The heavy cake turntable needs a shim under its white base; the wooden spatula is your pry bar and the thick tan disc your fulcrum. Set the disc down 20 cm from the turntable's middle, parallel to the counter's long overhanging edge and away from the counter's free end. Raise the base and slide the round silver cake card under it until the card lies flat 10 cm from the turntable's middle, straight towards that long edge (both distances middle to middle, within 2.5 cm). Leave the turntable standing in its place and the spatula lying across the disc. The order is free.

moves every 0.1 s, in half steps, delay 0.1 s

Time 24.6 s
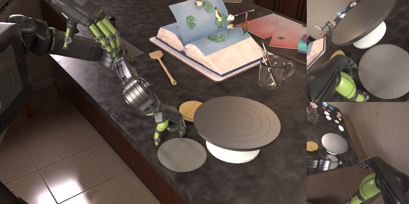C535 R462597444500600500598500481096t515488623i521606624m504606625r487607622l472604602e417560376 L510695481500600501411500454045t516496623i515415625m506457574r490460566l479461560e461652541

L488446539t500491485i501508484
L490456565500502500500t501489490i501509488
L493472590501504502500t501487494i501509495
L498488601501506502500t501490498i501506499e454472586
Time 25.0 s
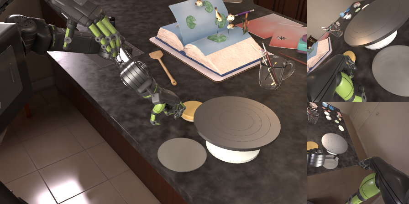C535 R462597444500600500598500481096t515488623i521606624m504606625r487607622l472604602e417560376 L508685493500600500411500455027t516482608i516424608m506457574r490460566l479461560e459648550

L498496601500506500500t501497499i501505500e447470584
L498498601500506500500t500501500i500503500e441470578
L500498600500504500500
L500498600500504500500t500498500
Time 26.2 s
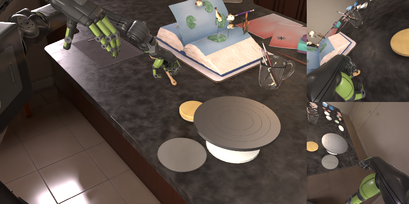C535 R462597444500600500598500481096t515488623i521606624m504606625r487607622l472604602e417561376 L509686561499600500406499466015t517474606i517432608m506457574r490460566l478461559e420626589

L498496601501504498500
L498498601501504498500
L498498594500504500500
L499496582500504500500
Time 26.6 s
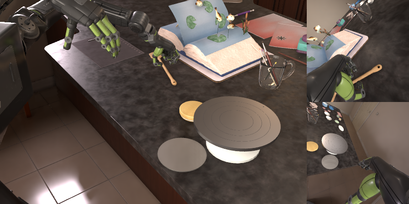C535 R462597444500600500598500481096t515488623i521606624m504606625r487607622l472604602e417561375 L510686584499600500405499469015t517474606i517432608m506457574r490460566l478461559e413621591

L500496565
L499496546501502498500
L497496526
L496496509
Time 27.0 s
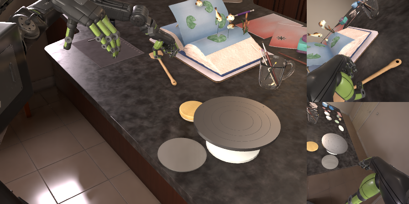C535 R462597444500600500598500481096t515488623i521606624m504606625r487607622l472604602e417561375 L510686597500600500404500472015t517474606i517432608m506457574r490460566l478461559e412620591

hold
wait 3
L499498496
hold
hold
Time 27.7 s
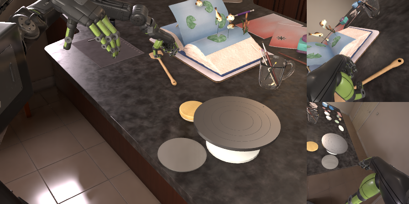C535 R462597444500600500598500481096t515488623i521606624m504606625r487607622l472604602e417561375 L510686598500600500404500471015t517474606i517432608m506457574r490460566l478461559e412620591

L497504497
L497516497500502500500
L497530497
L499540496500502500500
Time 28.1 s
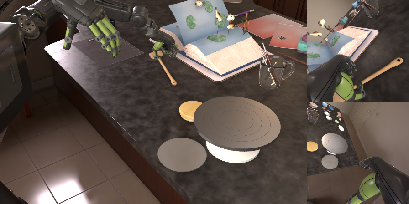C535 R462597444500600500598500481096t515488623i521606624m504606625r487607622l472604602e417561375 L510688597500600500404500472015t517474606i517432608m506457574r490460566l478461559e412620591

L499542496
L497538497
L498526499
L498518499
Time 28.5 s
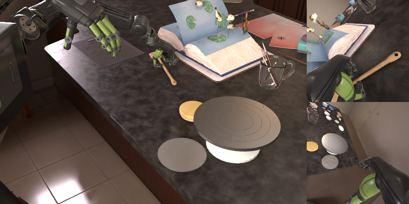C535 R462597444500600500598500481096t515488623i521606624m504606625r487607622l472604602e417561375 L510697597499600500404499473015t517474606i517432608m506457574r490460566l478461559e414623591

L496512499
L498508499
hold
L497500497
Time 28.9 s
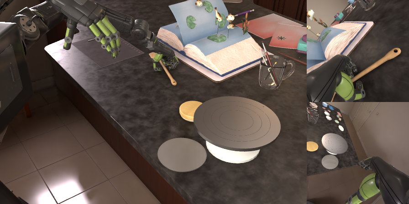C535 R462597444500600500598500481096t515488623i521606624m504606625r487607622l472604602e417561375 L510701597500600500404500473015t517474606i517432608m506457574r490460566l478461559e415624590

hold
hold
Lt501495500i500505500
hold
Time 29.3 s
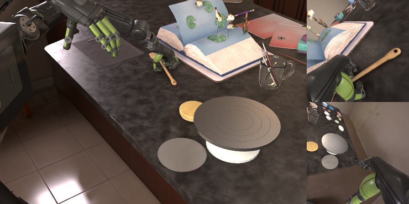C535 R462597444500600500598500481096t515488623i521606624m504606625r487607622l472604602e417561375 L510701597500600500404500473015t517474606i517432607m506457574r490460566l478461559e415624590

hold
L498498499i500504500
Lt500499500i500504501
Lt500499500i501504501
Lt500497500i501505500
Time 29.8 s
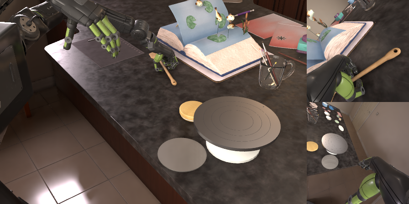C535 R462597444500600500598500481096t515488623i521606624m504606625r487607622l472604602e417561375 L510701597500600500404500473007t518469606i518438607m506457574r490460566l478461559e415624590

Lt500497500i501505500
Lt500496500i500505500
Li500505500
Lt500500499i500501499r500500499
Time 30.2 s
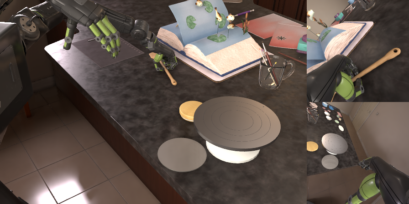C535 R462597444500600500598500481096t515488623i521606624m504606625r487607622l472604602e417561375 L510701597500600500404500473001t517466607i519443608m506457574r490460566l478461559e415624590

Lt501498498i501503498m500500498r500500497l500499498
Lt501495497i501505497m501500497l501500497
Lr500500497l501499497
Lt500494498i500505498m500500497r500500497l501499497
Li501505498m500500497r500500497
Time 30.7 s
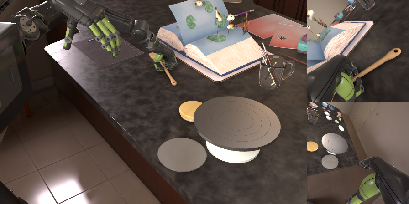C535 R462597444500600500598500481096t515488623i521606624m504606625r487607622l472604602e417561375 L510701597500600500404500473000t518466606i519444607m507457571r490460563l479461556e415624590

Lm500500497r500500497l500500498
Li501506498m500500497r500500497l500500498
hold
Lm500500497r500499497l500499498
